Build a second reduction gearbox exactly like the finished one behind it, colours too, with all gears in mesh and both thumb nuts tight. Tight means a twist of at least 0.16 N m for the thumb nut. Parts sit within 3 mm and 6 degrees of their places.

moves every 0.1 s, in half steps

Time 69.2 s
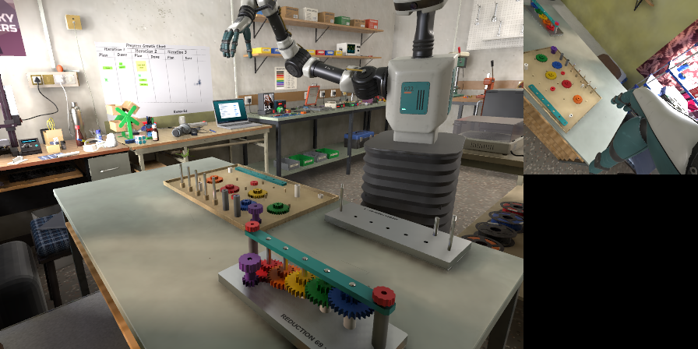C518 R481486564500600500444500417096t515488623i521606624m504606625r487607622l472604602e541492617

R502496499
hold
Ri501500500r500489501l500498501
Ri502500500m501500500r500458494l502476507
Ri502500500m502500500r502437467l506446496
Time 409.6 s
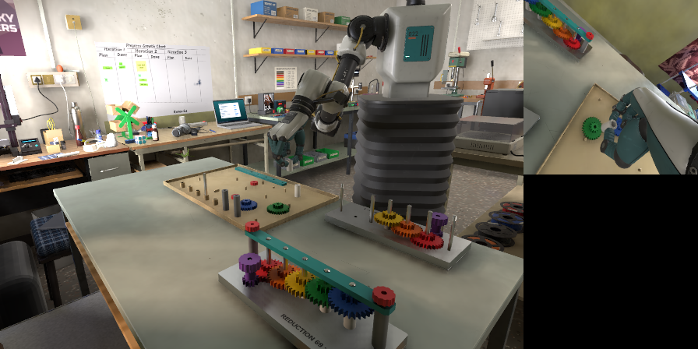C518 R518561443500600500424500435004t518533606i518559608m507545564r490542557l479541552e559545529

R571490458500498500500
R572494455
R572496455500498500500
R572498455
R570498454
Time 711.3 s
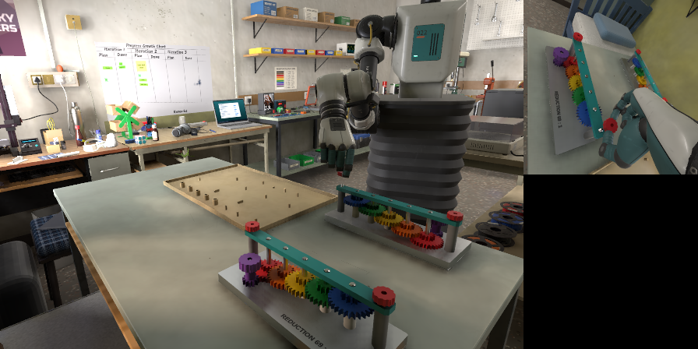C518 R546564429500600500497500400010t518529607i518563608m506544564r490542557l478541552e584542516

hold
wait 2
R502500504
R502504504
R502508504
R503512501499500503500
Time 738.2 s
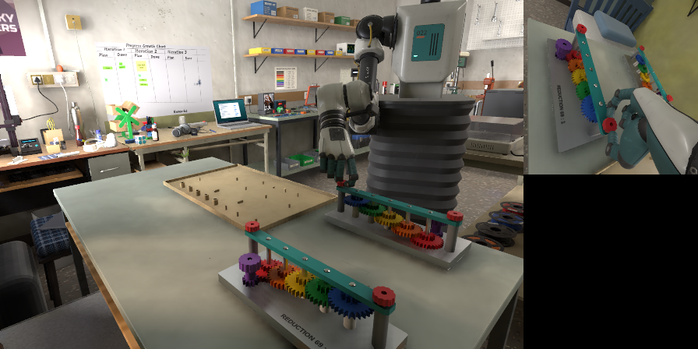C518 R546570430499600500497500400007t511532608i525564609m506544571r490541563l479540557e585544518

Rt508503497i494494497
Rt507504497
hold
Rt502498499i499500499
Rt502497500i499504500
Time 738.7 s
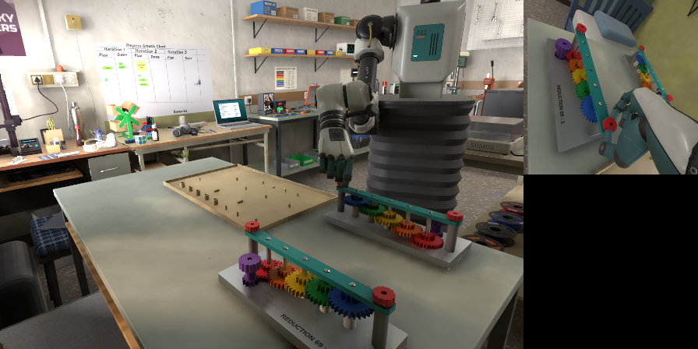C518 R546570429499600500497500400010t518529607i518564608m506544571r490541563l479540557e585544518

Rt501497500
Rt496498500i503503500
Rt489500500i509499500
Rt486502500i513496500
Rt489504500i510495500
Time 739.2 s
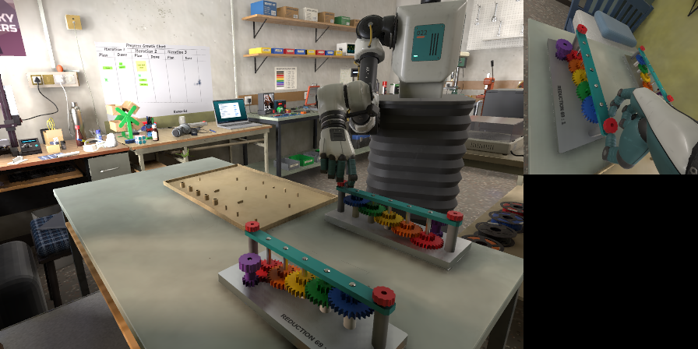C518 R546570429499600500497500400013t509527607i526567608m506544571r490541563l479540557e585544518

Rt495505500i504494499
Rt501507499i498493498
Rt505508499i496492498
Rt506505499i496494498
hold
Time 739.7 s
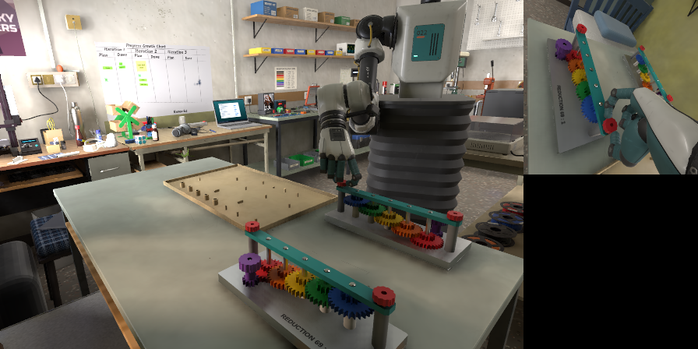C518 R546570429499600500497500400004t506533607i529560608m506544571r490541563l479540557e585544518

R503498501t506503498i496496498
Rt507503498i495497498
Rt508503498i494497498
Rt508502497i493496497
Rt508503497i493495497
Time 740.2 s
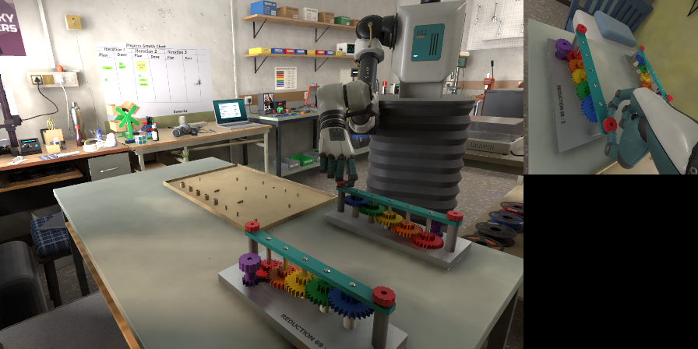C518 R546570430499600500497500400007t512532607i524564609m506544571r490541563l479540557e585544518

Rt508503497
hold
Rt504498499i499499499
Rt502497499i499502499
Rt501496500i499504500
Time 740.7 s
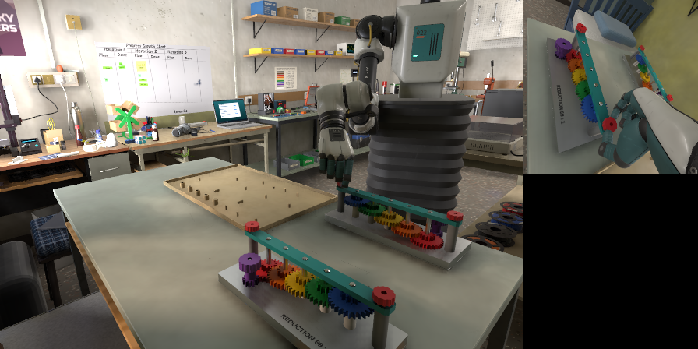C518 R546570429499600500497500400012t519528607i518566608m506544571r490541563l479540557e585544518

Rt498498500i502503500
Rt492500500i507501500
Rt487502500i512497500
Rt487503500i512495500
Rt492504500i506494500
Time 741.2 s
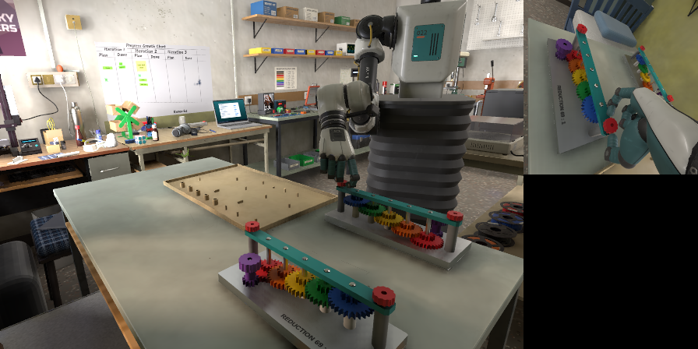C518 R546570429499600500497500400012t507528607i529566608m506544571r490541563l479540557e585544518

Rt499506500i500493499
Rt504508499i496492498
Rt505508499i495493498
Rt505504499i496496498
Rt506503499
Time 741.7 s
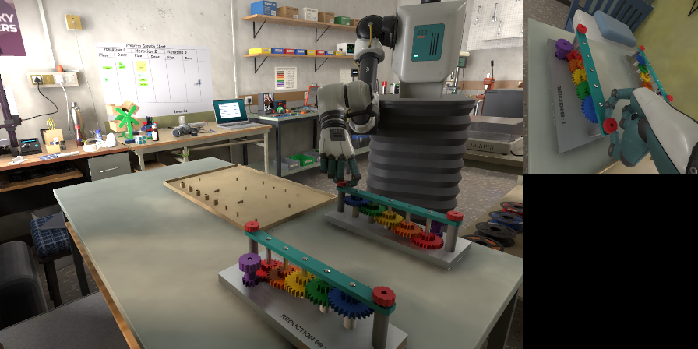C518 R546570429499600500497500400004t506534607i528560608m506544571r490541563l479540557e585544518

Rt507503498i496496497
Rt508503497i495496497
Rt508503497i494496497
Rt508503497i493496497
Rt508503497i494494497
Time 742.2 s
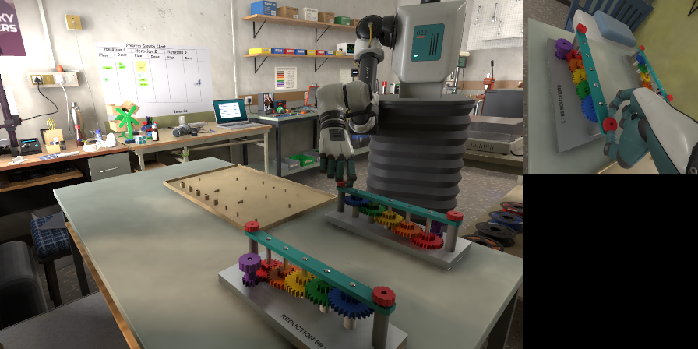C518 R546570430499600500497500400008t513531607i522565609m506544571r490541563l479540557e585544518

hold
Rt505504497
Rt502498499i499501499
Rt502496499i499504499
Rt500497500i500504500
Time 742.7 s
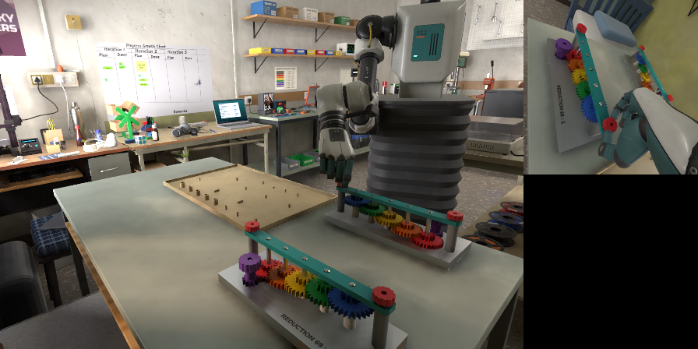C518 R546570429499600500497500400012t519528607i517566608m506544571r490541563l479540557e585544518

Rt495498500i505502500
Rt488501500i510499500
Rt486503500i513496500
Rt490504500i509495500
Rt497505500i503494500
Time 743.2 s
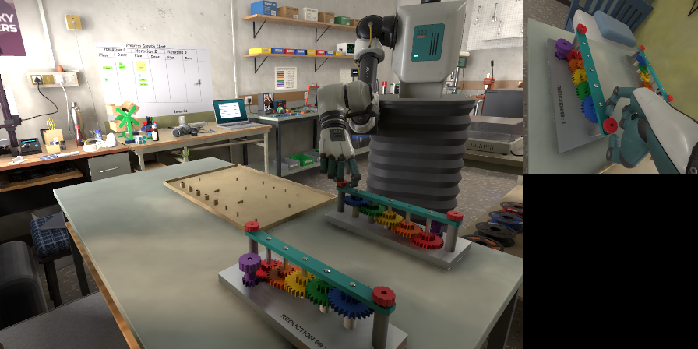C518 R546570429499600500497500400011t505529607i530565608m506544571r490541563l479540557e585544518

Rt502507499i497492498
Rt505508499i495492498
Rt505505499
Rt505504499i496496498
Rt506503498i495496497
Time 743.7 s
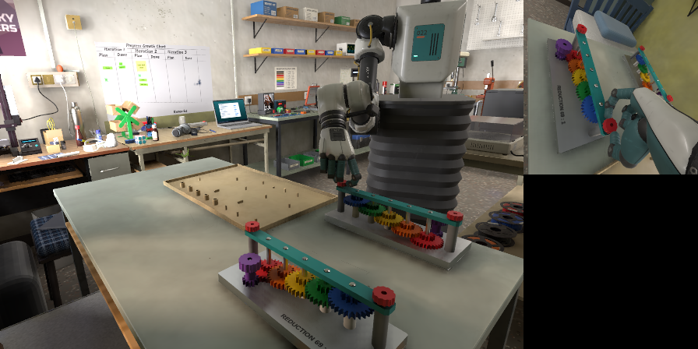C518 R546570429499600500497500400005t507533607i529560608m506544571r490541563l479540557e585544518

Rt507503498i495496497
Rt508503498i494496497
Rt508503497i494495497
Rt508503497i494494497
Rt507504497i496494497
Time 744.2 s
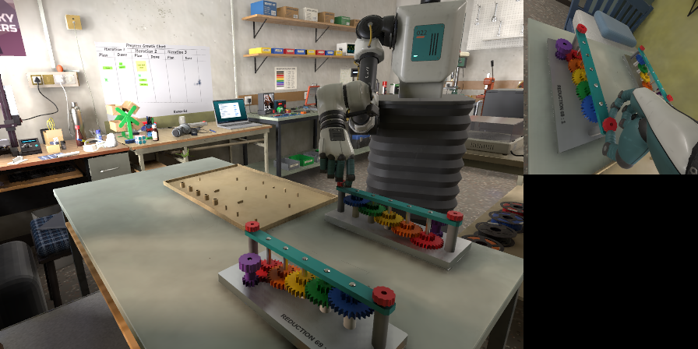C518 R546570430499600500497500400009t515531607i521565609m506544571r490541563l479540557e585544518

hold
Rt503498499i499500499
Rt502497499i499503499
Rt501497500i499504500
Rt497498500i503503500
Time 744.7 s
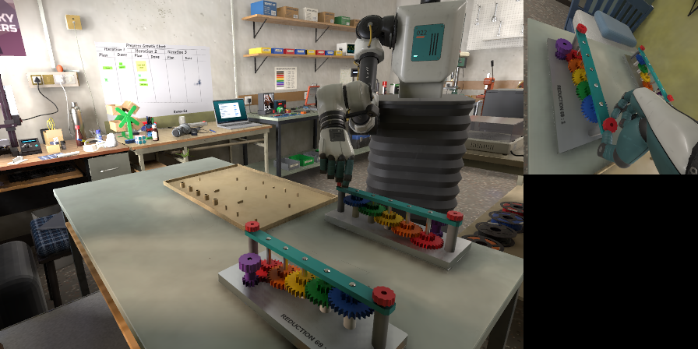C518 R546570429499600500497500400013t519527606i517567608m506544571r490541563l479540557e585544518

Rt491500500i508500500
Rt486502500i512497500
Rt487503500i510495500
Rt493504500i505494500
Rt501506500i500493499
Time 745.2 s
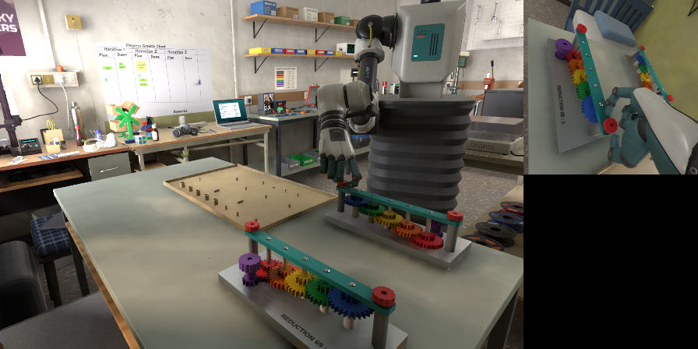C518 R546570429499600500497500400010t504529607i530563608m506544571r490541563l479540557e585544518

Rt505508499i496492498
Rt506506499i496494498
hold
Rt506503499i496496498
R503498501t506503498i495497497
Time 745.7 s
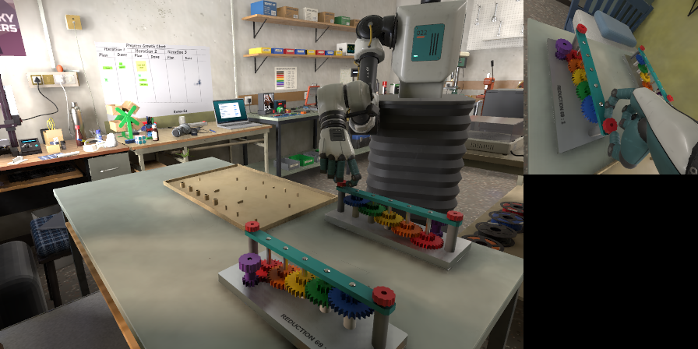C518 R546570429499600500497500400005t507533607i529560608m506544571r490541563l479540557e585544518

Rt508503498i494497497
Rt508503497i493496497
Rt509503497i494495497
Rt508503497i495494497
hold
